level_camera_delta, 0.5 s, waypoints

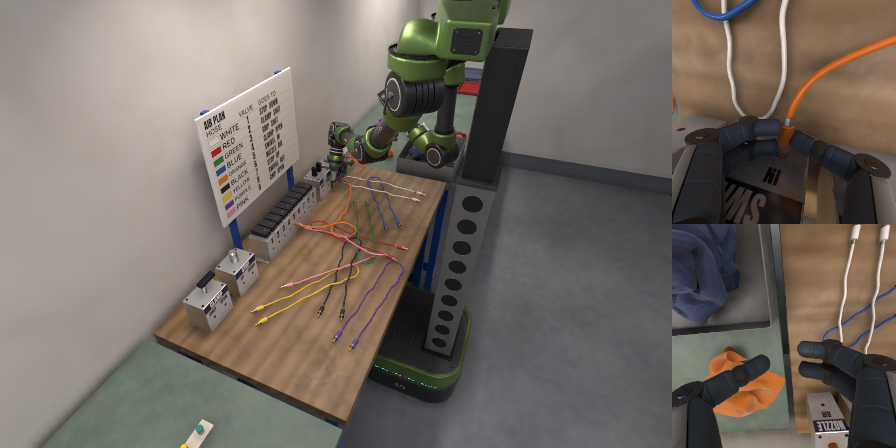R 257 796 1643, 9 100 -5, -41 0 -91, 26, tips 0 -22 130, 12 21 131, -12 21 131. L -6 931 1517, 12 96 24, -43 27 -86, 7, tips 0 13 128, 12 -10 129, -12 -12 130. Base. Camera 969, -2 62 78, 100 3 0

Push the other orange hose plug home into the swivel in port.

R500500500500500500501t500500500i500501500m500501500 L495500502500500500493t500493497i500505498m500507497 B500500500
